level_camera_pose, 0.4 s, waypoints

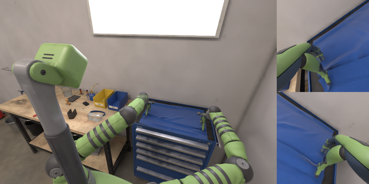R 528 762 802, -1 100 -3, 33 3 94, 66, tips 15 0 145, 23 81 144, 6 81 144. L 82 762 995, -2 100 -3, -33 -3 -94, 65, tips 15 -1 145, 23 -82 144, 6 -81 144. Camera 1761, 0 48 88, 100 1 0
R632691450499600497533503594066t500500500i500500500m500500500 L520691499498600497467497406065t500500500i500500500m500500500

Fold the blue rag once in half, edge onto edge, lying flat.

R632697451499600497533503594069t500498499i500502500m500502500 L521697500499600497467497406069t500503499i500498500m500498500
